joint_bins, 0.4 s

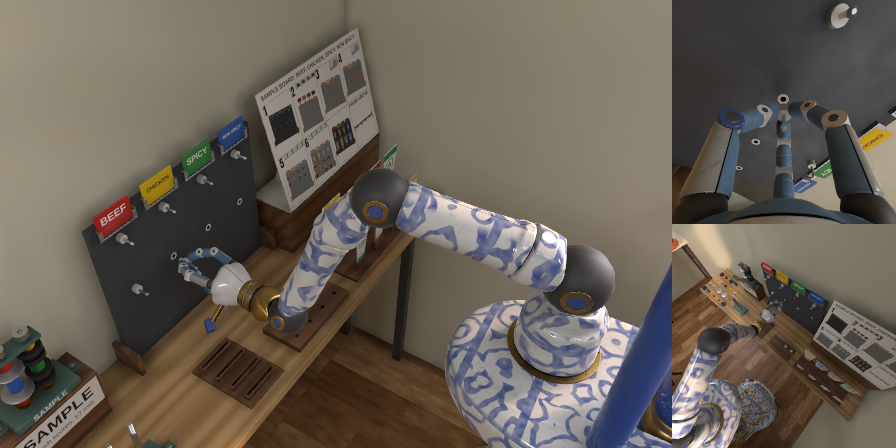R joints -13 67 9 90 20 -71 -15, 766 154 186, 100 -4 0, 0 0 100, 12, tips 0 -14 147, 12 7 146, -12 6 146. Torso joints 591. Base. Camera 38 791 1088, 39 -65 -65, -86 -51 0

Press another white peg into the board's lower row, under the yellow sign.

128 129 128 125 128 130 128 0 128 128 128 128 128 128 128 128 128 128 128 128 128
